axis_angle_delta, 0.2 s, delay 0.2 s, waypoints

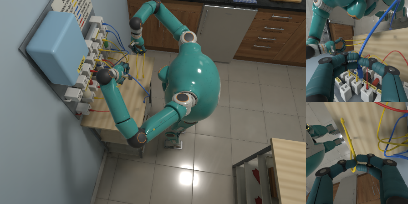R 346 -152 1128, 0 0 -100, 93 -37 0, 0, tips 0 -10 130, 12 6 132, -12 5 131. L 351 132 1278, -15 -69 -71, 15 70 -70, 0, tips 0 11 130, 12 -4 131, -12 -5 131. Base. Camera 111 744 2109, 7 -48 -88, -99 -15 0

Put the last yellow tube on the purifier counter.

right position: 0.0 0.0 0.0; rotation: 0.21 0.10 0.97 0.6; thumb: 0.0 0.8 -0.5; index: 0.0 -0.7 -0.4; middle: 0.0 -0.5 -0.3
left position: 0.0 0.0 0.0; rotation: 0.99 0.13 -0.11 0.7; thumb: 0.0 -0.7 -0.5; index: 0.0 0.5 -0.3; middle: 0.0 0.6 -0.3
base: 0.6 0.1 0.0
